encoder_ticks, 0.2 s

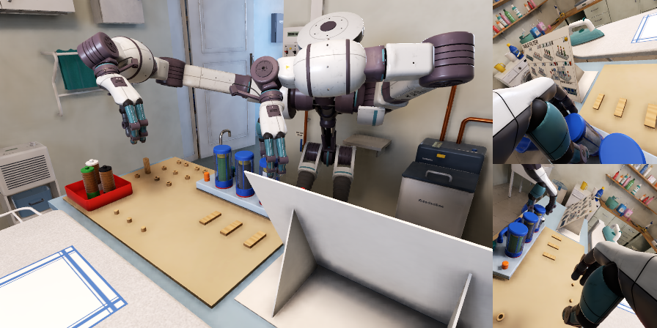R joints -28 118 77 77 127 -77 -48, 791 -435 231, 0 0 -100, 47 88 0, 55, tips 21 21 153, 30 96 155, 6 95 155. L joints 148 20 -98 107 77 -101 118, 714 -50 158, 0 -2 -100, -83 -56 1, 64, tips 21 -16 153, 30 -100 155, 6 -100 155. Torso joints 280. Base. Camera 1444 192 479, -85 -36 -38, -38 92 -2
1730,3386,2926,2924,3488,1171,1507,55,21,21,153,30,96,155,6,95,155,3733,2276,932,3264,2927,904,3385,64,21,-16,153,30,-100,155,6,-100,155,280,0,0,2048

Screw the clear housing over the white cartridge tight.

1731,3385,2926,2925,3488,1171,1507,55,21,20,153,30,96,155,6,95,155,3767,2205,881,3179,3051,820,3595,63,21,-16,153,30,-100,155,6,-99,154,280,0,0,2048
